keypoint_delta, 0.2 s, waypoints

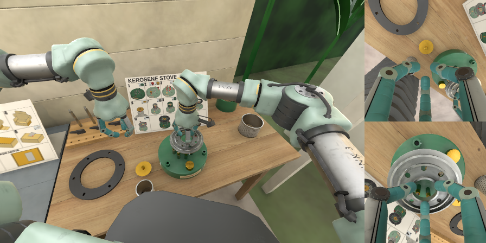R 18 476 376, 0 100 0, -84 0 -54, 39, tips 0 -26 146, 25 13 147, -25 14 146. L -202 379 319, 0 100 -1, -3 1 100, 21, tips 0 19 146, 16 -9 147, -17 -9 147. Base. Camera 638, 0 72 69, 100 0 0

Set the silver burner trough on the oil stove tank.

R486522498487500493512500509t500513495i481490491m519490491 L501500500499500496499500505t500500500i500500500m500500500 B500500500
